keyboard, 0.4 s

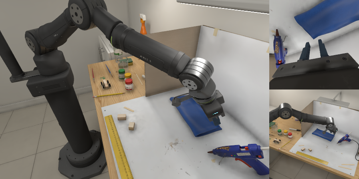R 257 406 379, 47 88 10, -8 -7 99, 31. Camera 472, -4 57 82, 100 6 0

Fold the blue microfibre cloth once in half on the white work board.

> d6 f16
